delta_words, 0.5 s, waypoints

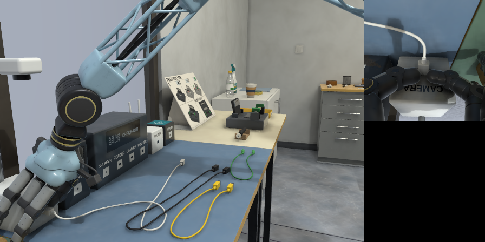R -314 334 650, -41 90 16, -39 -1 -92, 9, tips 0 -18 159, 30 95 176, 0 14 161, -30 93 177. Camera 382, 0 21 98, 100 1 0

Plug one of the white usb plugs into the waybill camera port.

R right 2 down 2 tipaway 0 open 6t500496500i500501500m500505500r500501499
